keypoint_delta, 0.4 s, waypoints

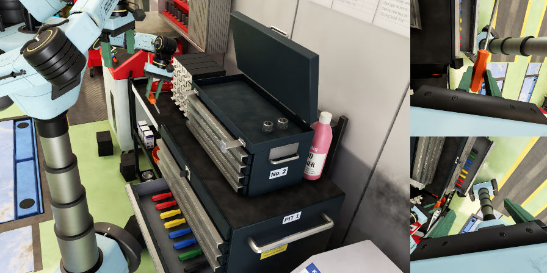R -226 385 978, 0 100 0, -35 0 -94, 110. L -182 677 1307, -24 92 -30, -91 -33 -26, 28. Camera 1825, 3 56 83, 100 -6 0

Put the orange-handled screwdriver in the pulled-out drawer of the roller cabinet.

R500500500 L449638460532513513483494499
